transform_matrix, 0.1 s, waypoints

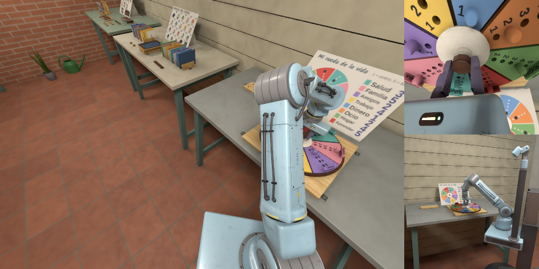R 552 -170 918, 0 0 -100, 61 79 0, 32. Base. Camera 17 198 1448, 64 11 -76, 16 -99 0
matrix: -0.790 0.613 -0.001 0.552 0.613 0.790 0.004 -0.170 0.003 0.002 -1.000 0.918; gripper: 0.032
base: 0.000 0.000 0.000

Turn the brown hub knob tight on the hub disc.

matrix: 0.021 1.000 0.002 0.559 1.000 -0.021 -0.003 -0.183 -0.003 0.002 -1.000 0.919; gripper: 0.000
